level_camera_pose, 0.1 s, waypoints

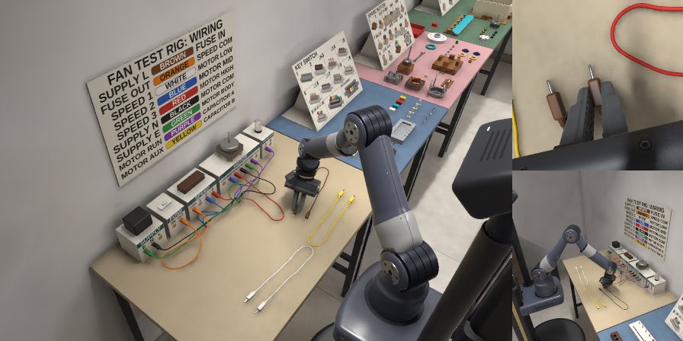R 139 1090 975, -18 93 -33, -88 0 47, 11. Base. Camera 1906, 0 68 73, 100 0 0
R535773494482593467412500547011 B500500500

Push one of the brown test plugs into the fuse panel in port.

R531761493482593467412500548000
